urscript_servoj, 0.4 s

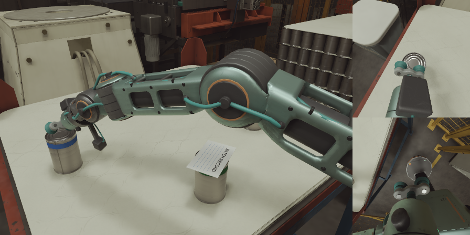R joints 157 -6 66 92 50 -65 18, 381 76 320, 0 0 -100, 0 -100 0, 40. L joints 139 58 -42 47 2 -11 -18, 393 996 169, 33 76 -56, 82 -52 -23, 40. Torso joints 779. Camera -177 595 532, 87 14 -48, 15 -99 -1
servoj([2.7426, -0.1010, 1.1584, 1.5989, 0.8745, -1.1422, 0.3084]) # right
rq_move(0) # right
servoj([2.4312, 1.0042, -0.7319, 0.8272, 0.0280, -0.1841, -0.3180]) # left
rq_move(0) # left
set_torso([0.779])

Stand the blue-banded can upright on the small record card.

servoj([2.1757, 1.0864, -0.4602, 0.4586, 0.0800, -0.5336, -0.1128]) # left
